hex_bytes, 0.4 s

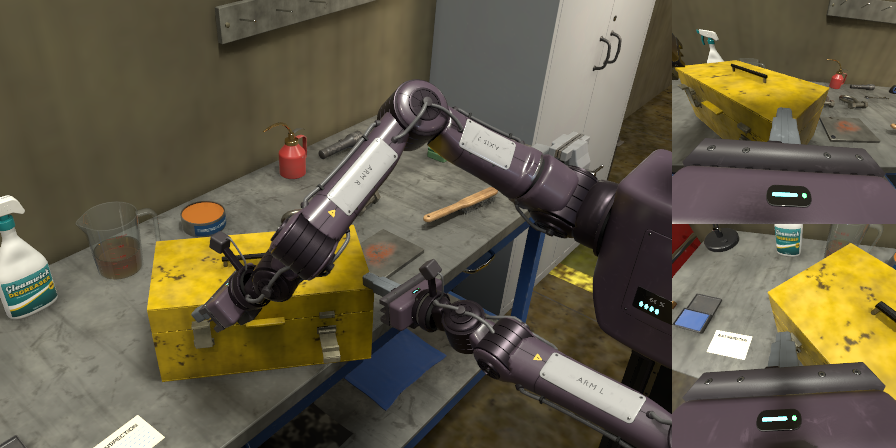R -225 719 814, -69 66 31, 40 -2 92, 0. L 65 714 898, -69 13 71, 72 0 70, 0. Camera 904, 0 55 83, 100 0 0

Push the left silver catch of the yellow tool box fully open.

79183E9107F782B82BFD08017FE7FB800800800FF9
